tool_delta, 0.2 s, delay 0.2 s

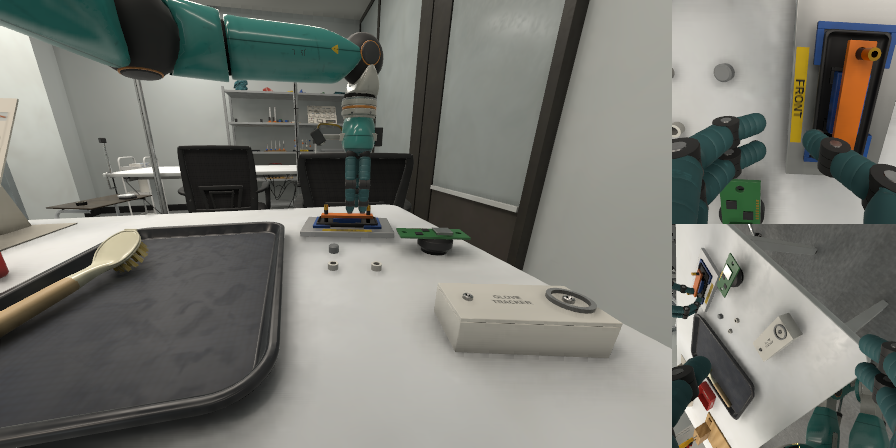R 369 -37 128, -47 77 44, 56 64 -52, 109, tips 0 -64 145, 12 63 146, -12 62 147. L 38 97 458, -1 100 0, 5 0 100, 27, tips 0 23 145, 12 -21 147, -12 -21 146. Base. Head 22 17. Camera 923, 0 29 96, 100 0 0

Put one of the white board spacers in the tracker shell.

R500500500500500500501t500500500i500500500m500499500 L481438505501500500501t500500500i500500500m500499500 B500500500 E501500
